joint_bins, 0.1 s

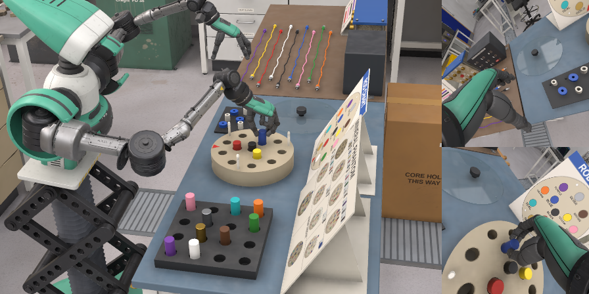R joints 86 7 -67 77 49 -79 40, 589 99 87, 0 0 -100, 92 39 0, 18, tips 15 31 124, 23 64 126, 6 64 125, -11 43 56, -22 42 51. L joints 100 100 -68 116 85 -78 25, 429 444 182, 0 0 -100, -99 -13 0, 96, tips 15 12 123, 21 -106 124, 4 -106 125, -13 -107 122, -28 -104 102. Torso joints 231. Base. Camera 849 -1539 1039, -20 83 -52, 98 20 -5

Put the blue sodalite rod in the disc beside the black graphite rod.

126 128 127 128 126 130 129 11 128 124 129 128 130 128 128 130 128 128 128 128 128 128 128 128 128 128 128 128 128 128 255 128 128 128 128 128 128 128 128 128 128 128 128 128 128 128 128 128 128 128
